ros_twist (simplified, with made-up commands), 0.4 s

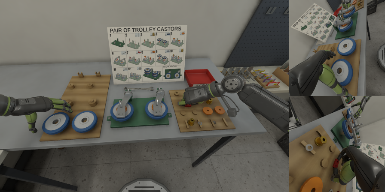R 479 -212 4, 37 3 -93, -8 100 0, 16, tips 17 25 107, 18 67 108, 6 43 66, -10 41 58, -21 40 53. L 355 364 60, 1 0 -100, -69 72 -1, 96, tips 15 19 119, 21 -113 120, 4 -114 121, -12 -114 117, -28 -111 97. Base. Head 0 48. Camera 100 1 490, 67 0 -74, 0 -100 0

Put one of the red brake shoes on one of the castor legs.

right_twist: {linear: {x: -0.020, y: 0.068, z: 0.209}, angular: {x: 0.00, y: 0.00, z: 0.00}}
right_gripper: {position: 0.013}
right_thumb: {thumb_x: 0.000, thumb_y: -0.006, thumb_z: 0.002}
right_index: {index_x: -0.002, index_y: 0.005, index_z: 0.002}
right_middle: {middle_x: 0.000, middle_y: 0.003, middle_z: 0.001}
right_ring: {ring_x: 0.000, ring_y: 0.002, ring_z: 0.003}
right_little: {little_x: -0.001, little_y: 0.003, little_z: 0.002}
left_twist: {linear: {x: 0.001, y: -0.001, z: 0.000}, angular: {x: 0.00, y: 0.00, z: 0.00}}
left_gripper: {position: 0.096}
left_thumb: {thumb_x: 0.000, thumb_y: 0.000, thumb_z: 0.000}
left_index: {index_x: 0.000, index_y: 0.000, index_z: 0.000}
left_middle: {middle_x: 0.000, middle_y: 0.000, middle_z: 0.000}
left_ring: {ring_x: 0.000, ring_y: 0.000, ring_z: 0.000}
left_little: {little_x: 0.000, little_y: 0.000, little_z: 0.000}
cmd_vel: {linear: {x: 0.000, y: 0.000}, angular: {z: 0.000}}
head: {pan: 0.00, tilt: 0.00}
